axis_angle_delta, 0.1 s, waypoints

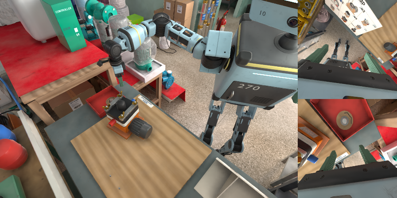R 160 -735 166, 1 1 -100, -80 -60 -2, 70. L 431 -20 479, 0 0 -100, 0 -100 0, 110. Base. Camera 782 -348 772, -64 -22 -74, -28 96 -3

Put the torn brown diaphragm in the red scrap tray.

right position: -2.7 0.8 2.8; rotation: -0.70 -0.71 -0.02 0.3
left position: 0.0 0.0 0.0; rotation: 0.94 -0.32 -0.10 0.1
base: 0.0 0.0 0.0
